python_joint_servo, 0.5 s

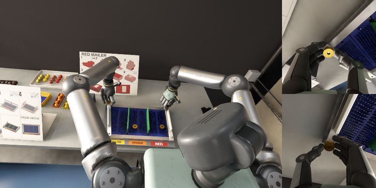R joints 114 4 -128 70 -64 35 40, 627 -66 47, -2 0 -100, -42 91 1, 25, tips 0 -21 145, 23 18 147, 0 22 147, -23 18 147. L joints 110 34 -121 69 -79 23 161, 630 328 45, -4 0 -100, -78 -63 2, 31, tips 0 26 145, 23 -18 147, 0 -22 147, -23 -19 146. Torso joints 670. Base. Camera -83 214 806, 73 -9 -68, -2 -99 11
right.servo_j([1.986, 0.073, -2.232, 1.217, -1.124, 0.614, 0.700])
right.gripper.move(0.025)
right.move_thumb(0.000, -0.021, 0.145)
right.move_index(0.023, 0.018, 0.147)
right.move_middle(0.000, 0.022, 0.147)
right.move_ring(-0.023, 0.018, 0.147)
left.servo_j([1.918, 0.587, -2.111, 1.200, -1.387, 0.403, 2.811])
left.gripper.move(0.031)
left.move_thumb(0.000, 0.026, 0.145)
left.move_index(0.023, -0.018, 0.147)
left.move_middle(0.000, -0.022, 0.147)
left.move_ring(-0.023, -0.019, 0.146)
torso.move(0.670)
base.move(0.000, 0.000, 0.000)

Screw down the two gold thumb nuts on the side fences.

right.servo_j([1.917, 0.107, -2.093, 1.177, -1.267, 0.515, 1.335])
right.gripper.move(0.007)
right.move_thumb(0.000, 0.010, 0.129)
right.move_index(0.023, 0.001, 0.140)
right.move_middle(0.000, -0.002, 0.139)
right.move_ring(-0.023, 0.001, 0.140)
left.servo_j([1.986, 0.565, -2.253, 1.243, -1.283, 0.489, 2.140])
left.gripper.move(0.008)
left.move_thumb(0.000, -0.012, 0.126)
left.move_index(0.023, 0.001, 0.139)
left.move_middle(0.000, 0.001, 0.139)
left.move_ring(-0.023, 0.000, 0.139)
